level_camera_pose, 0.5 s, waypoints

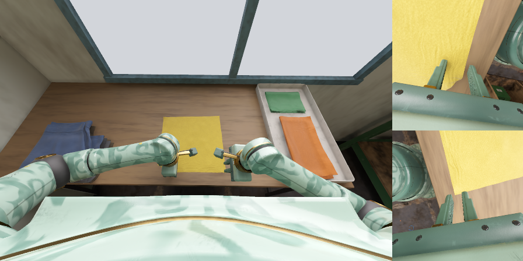R 119 547 155, -21 97 14, 2 -14 99, 18. L -90 608 170, 2 100 1, -1 1 -100, 41. Base. Head 0 60. Camera 1409, 0 87 50, 100 0 0
R530637289479597514502486599018 L477652292502600501499501400041 B500500500 E500500

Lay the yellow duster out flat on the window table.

L477654292502600501499501400041
